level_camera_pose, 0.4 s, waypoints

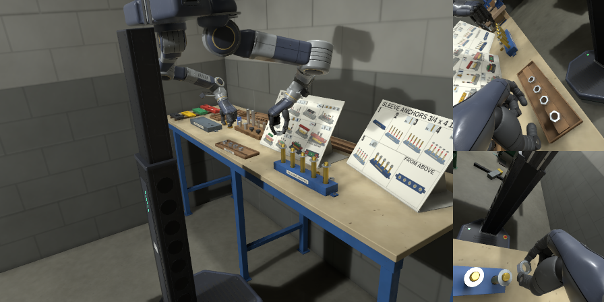R 184 423 1295, 1 100 0, -100 1 -8, 11, tips 16 28 124, 16 63 125, 7 45 65, -10 42 57, -22 41 52. L -37 493 1661, 0 100 0, -49 0 87, 19, tips 17 -23 107, 17 -71 108, 6 -43 74, -10 -40 66, -21 -39 59. Base. Camera 595, -3 35 93, 100 8 0
R546606574501600500400501492011t500500500i500500500m500500500r500500500l500500500 L491623665500600500451500587019t500500500i500500500m500500500r500500500l500500500 B500500500

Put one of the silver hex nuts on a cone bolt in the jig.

R560606552500600499403500474000t500506499i501494498r500499501 Lt500499500i499500500m500500499r500500499
